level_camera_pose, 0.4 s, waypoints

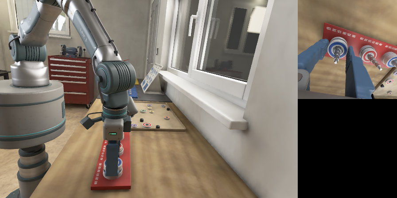R -78 309 417, -1 100 10, -14 -10 99, 51. Base. Camera 1156, 2 27 96, 100 -9 0
R480577354499600510486490599051 B500500500

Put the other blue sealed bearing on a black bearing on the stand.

R480579354499600510486490599066
